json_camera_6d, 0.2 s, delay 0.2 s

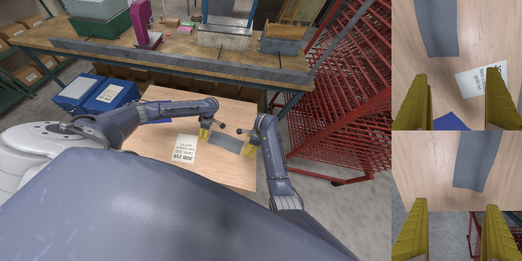R 317 95 807, 0 53 85, 36 -79 50, 110. L 64 10 861, 0 53 85, -36 79 -50, 110. Camera 1470, 0 -53 -85
{"right": {"position": [0.317, 0.095, 0.807], "rotation": [-0.932, -0.308, 0.189, 0.361, -0.789, 0.497], "gripper": 0.110}, "left": {"position": [0.064, 0.010, 0.861], "rotation": [0.933, 0.305, -0.190, -0.359, 0.790, -0.498], "gripper": 0.110}}

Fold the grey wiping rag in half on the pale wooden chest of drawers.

{"done": true}
